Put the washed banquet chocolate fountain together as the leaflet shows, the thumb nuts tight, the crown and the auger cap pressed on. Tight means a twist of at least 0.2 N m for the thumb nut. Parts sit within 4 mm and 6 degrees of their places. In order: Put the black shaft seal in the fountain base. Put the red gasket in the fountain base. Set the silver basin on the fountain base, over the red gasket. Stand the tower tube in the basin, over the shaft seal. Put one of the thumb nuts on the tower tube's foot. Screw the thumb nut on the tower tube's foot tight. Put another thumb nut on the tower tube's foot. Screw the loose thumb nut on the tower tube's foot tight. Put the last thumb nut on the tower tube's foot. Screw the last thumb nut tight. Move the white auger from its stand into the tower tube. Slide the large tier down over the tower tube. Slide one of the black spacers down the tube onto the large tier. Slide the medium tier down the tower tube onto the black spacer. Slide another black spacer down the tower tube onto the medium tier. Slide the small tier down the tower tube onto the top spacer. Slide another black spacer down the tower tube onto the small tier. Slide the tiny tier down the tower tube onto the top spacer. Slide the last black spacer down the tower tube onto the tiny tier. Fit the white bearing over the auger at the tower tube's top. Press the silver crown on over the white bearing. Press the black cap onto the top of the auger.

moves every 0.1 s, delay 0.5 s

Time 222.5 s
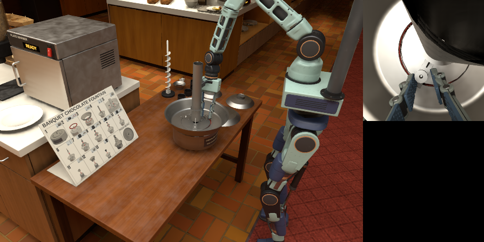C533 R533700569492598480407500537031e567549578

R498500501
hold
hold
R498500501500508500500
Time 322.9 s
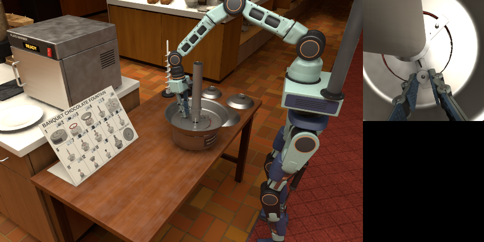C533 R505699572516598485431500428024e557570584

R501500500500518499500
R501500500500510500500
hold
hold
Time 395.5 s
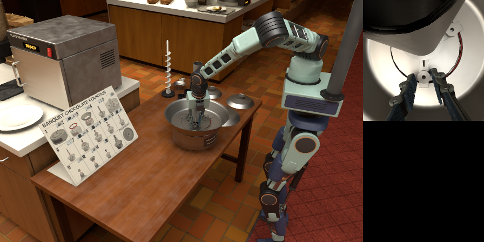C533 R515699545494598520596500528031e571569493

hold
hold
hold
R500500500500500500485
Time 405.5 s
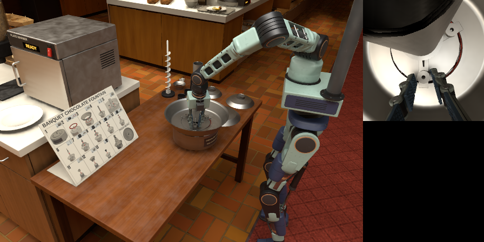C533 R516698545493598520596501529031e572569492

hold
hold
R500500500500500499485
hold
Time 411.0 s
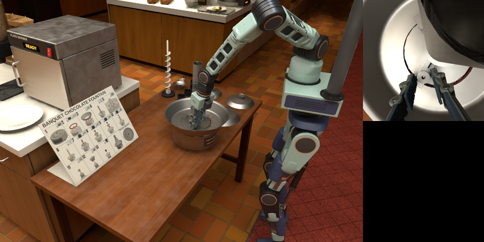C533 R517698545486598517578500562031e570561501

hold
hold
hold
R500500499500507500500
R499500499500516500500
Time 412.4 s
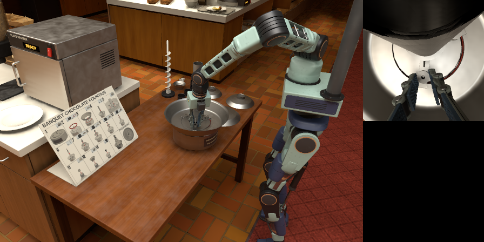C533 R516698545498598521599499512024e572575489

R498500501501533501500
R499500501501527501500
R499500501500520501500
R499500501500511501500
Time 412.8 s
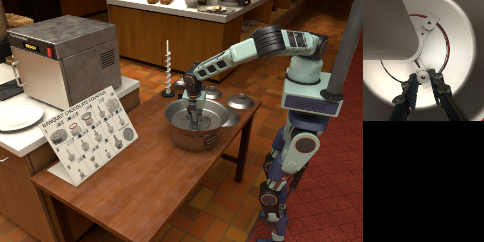C533 R515698545509598520592499462024e569583489

hold
hold
R499500500501500501514
R499500500501500501507
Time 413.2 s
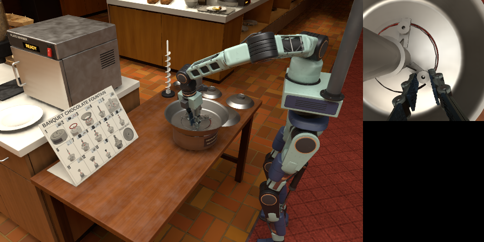C533 R515698546517598514567500425024e565587491

R501501500500499500500
hold
R500500500500499500500
R500500500500492500500
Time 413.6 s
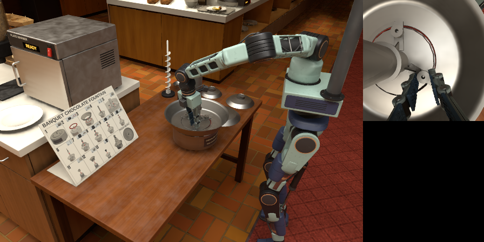C533 R515698546517598513562500421024e565587491

R501500500500484500500e506498494
R501500499500475500500
R501500498500469500500
R502500499500467500500
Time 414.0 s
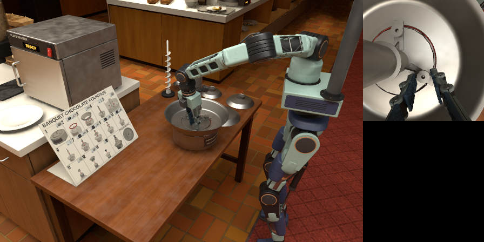C533 R515699546517598514562500422031e566587491

R502500500500466500500e510486494
R501500500500466500500
R501500500500466500500
R501500499500466500500
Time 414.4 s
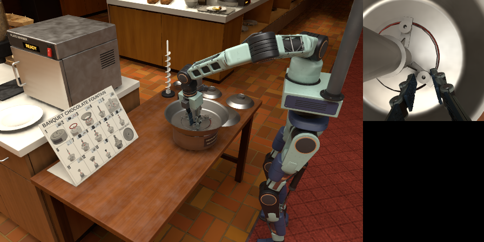C533 R515699546512598518582500443031e569584489

R502500500500466500500
R502500500500466500500e499476514
R501500501500468500500
R501500501500473500500
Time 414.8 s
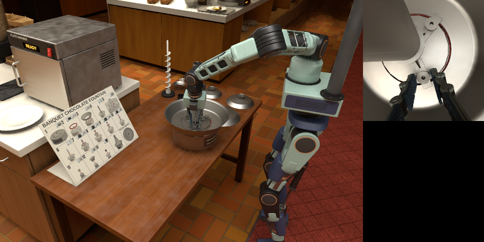C533 R515699545502598521600500490031e572577488

R501500501500480500500
R500500500500489500500
hold
R500500500
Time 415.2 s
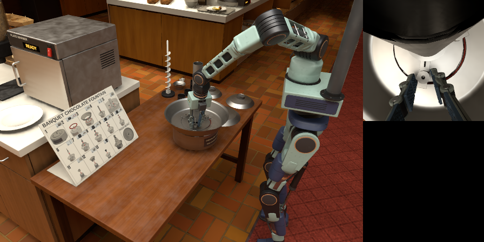C533 R516699545491598519591501540031e571566495

R500500500500500500500
hold
R500500500500500500485
hold
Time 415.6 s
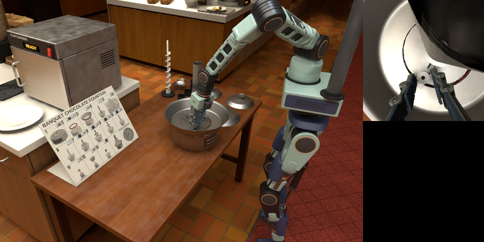C533 R516699545486598517579501562031e570562500

hold
hold
hold
hold
R500500500500508500500
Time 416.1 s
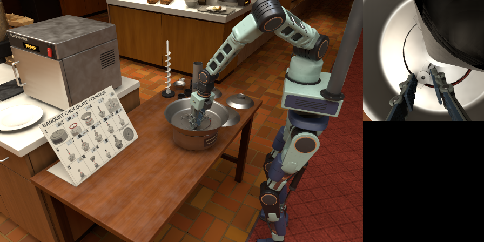C533 R517699545486598517579501562024e570561500

R500500500500517500500
R499500499500525500500
R499500499500531500500
R498500499501533501500e505528479
R498500500501534501500
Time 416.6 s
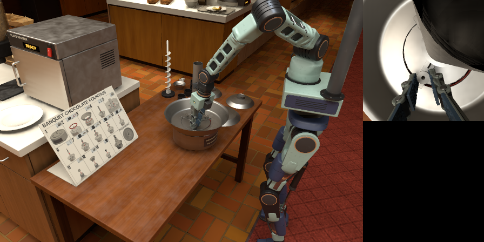C533 R516699545486598517579501561024e570563499

R498500500500534501500
R498500500500534501500e496521495
R498500500500534501500
R498500501501534501500
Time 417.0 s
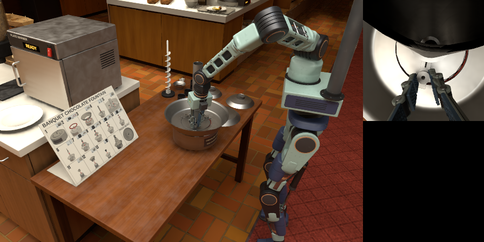C533 R516699545495598520597500525024e572573490

R498500501501534501500
R498500501500533501500e492513505
R498500501500527501500
R498500501501520501500
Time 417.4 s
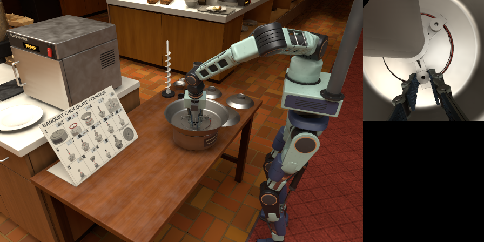C533 R515699545506598521597499474024e570583488

R499500501501511501500
hold
hold
R499500500500500501514
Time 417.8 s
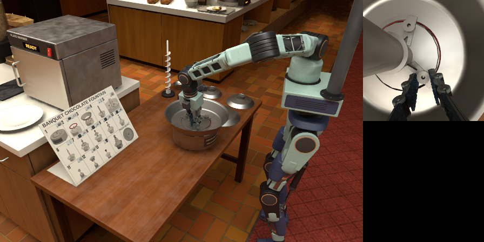C533 R515699546515598515572499431024e566588490

R499500501500500501507
hold
hold
R500500499500498500500
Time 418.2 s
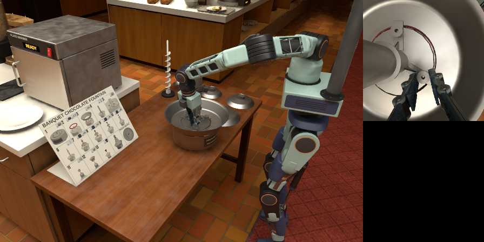C533 R515699546517598514562500421024e565589491

R501500499500492500500
R501500499500484500500
R501500499500475500500
R501500499500469500500e510492492
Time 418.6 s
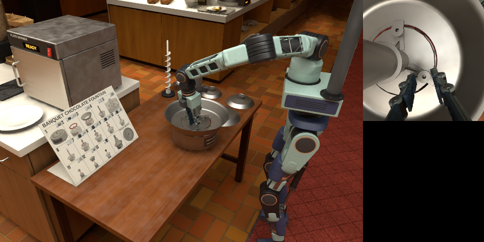C533 R514699547516598513562501421031e565588491

R502500499501466500500
R502499499501466500500
R502499500500466500500
R501500501500467500500
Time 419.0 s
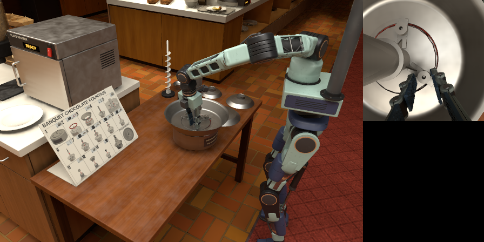C533 R514699546514598516574501433031e567586490

R501501500500467500500e503481504
R502500499500466499500
R502500500500466500500
R502500501500467500500
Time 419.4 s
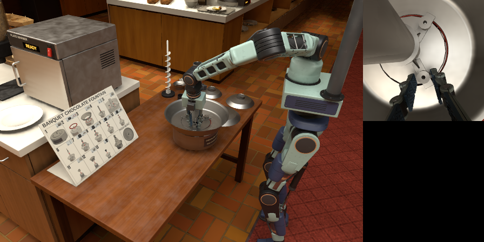C533 R515699545504598521597501478031e572580488

R501499501500472500500
R500499500500480500500
R500500500500489500500e499493509
hold
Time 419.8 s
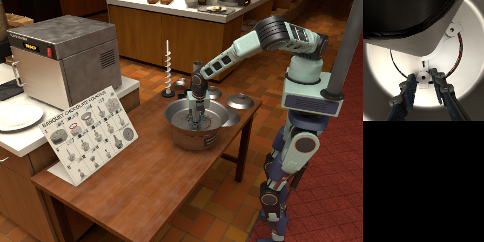C533 R516699545494598520596500528031e572570492

hold
R500499500500500500500
hold
R500500500500500500485
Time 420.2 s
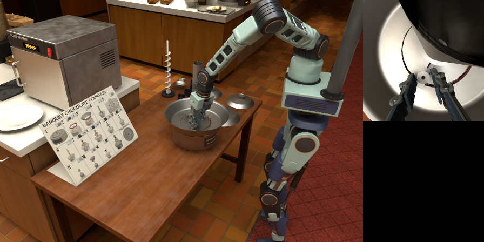C533 R516699545486598517579501561031e570562500

hold
hold
hold
hold
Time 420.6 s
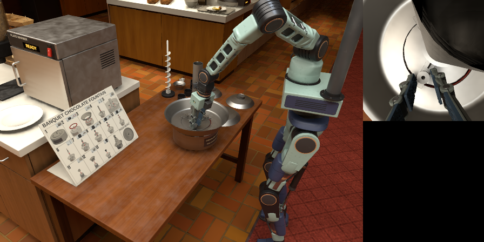C533 R517699545486598517578501562031e570562500

hold
R500500500500508500500
R500500499500517500500
R499500499500525500500
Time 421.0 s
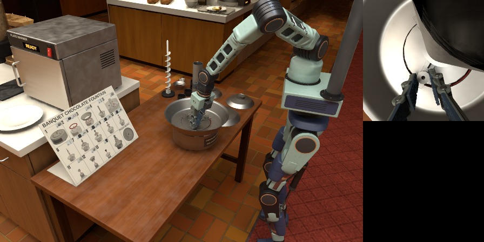C533 R517699545486598517578501562024e570562500

R499500499500531500500
R498500500500533500500
R498500500500533501504
R498500500500534501500e498523491
R498500501500534501500
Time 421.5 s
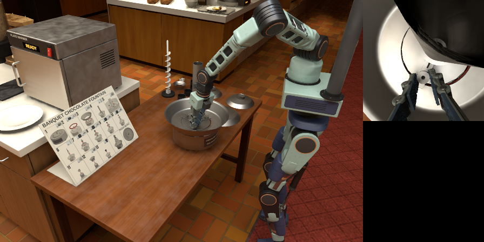C533 R516699545490598519588500548024e572568493

R498500501501534501500
R498500501501533501500
R498501501501533501500e492515504
R498501501500533501500
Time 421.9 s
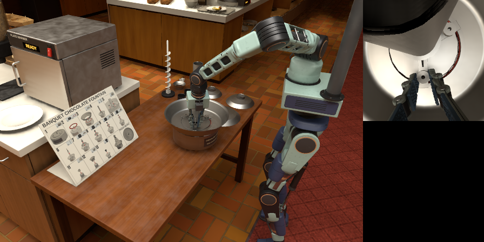C533 R515699545500598521600500500023e572579488

R499501501500528501500
R499501501501521501500e495507503
R499501501501511501500
hold
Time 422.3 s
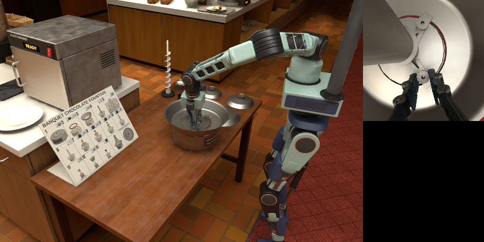C533 R515699546511598519587500451023e568586489

hold
R500500501500500500514
R500500501500500500508
hold
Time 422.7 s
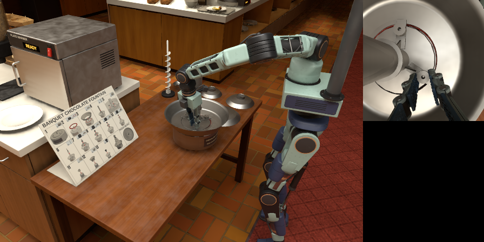C533 R515699546517598514563500422023e565589491

hold
hold
hold
hold
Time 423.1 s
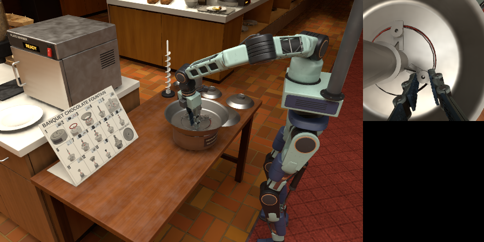C533 R515699546517598513561500421023e565589491

R500501499
R500501499500498500500
R500500499500492500500
R500500499500484500500
